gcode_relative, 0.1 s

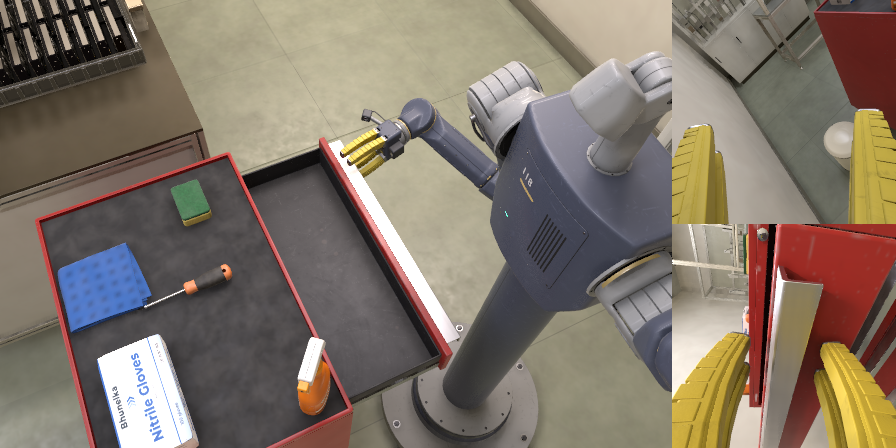R 266 -445 915, 96 26 -11, -11 -3 -99, 62. L 258 581 1205, 89 -24 -39, -41 -80 -43, 110. Camera 630 376 2095, -20 -49 -85, -93 36 1

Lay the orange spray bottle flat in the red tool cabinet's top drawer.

T1 G91 G1 X-6.7 Y0.2 Z0.0 A0.0 B0.0 C0.0 S61.5
